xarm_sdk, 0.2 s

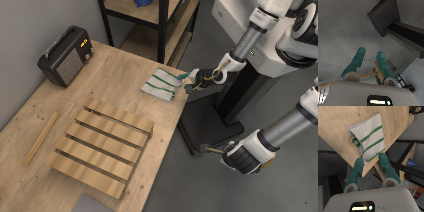R 365 38 104, 39 -56 -73, 42 -60 68, 36. L 363 367 115, -25 -19 -95, -75 -58 31, 26. Camera 658 425 771, -20 -42 -88, -92 38 3
right.set_servo_cartesian([364.5, 38.5, 104.1, 137.1, -0.1, 35.1])
right.set_gripper_position(424)
left.set_servo_cartesian([362.9, 367.3, 115.1, 161.9, 0.0, -52.3])
left.set_gripper_position(309)

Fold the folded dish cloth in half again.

right.set_servo_cartesian([363.9, 40.5, 106.4, 137.9, -0.3, 35.0])
left.set_servo_cartesian([362.7, 367.5, 115.1, 161.9, 0.0, -52.3])
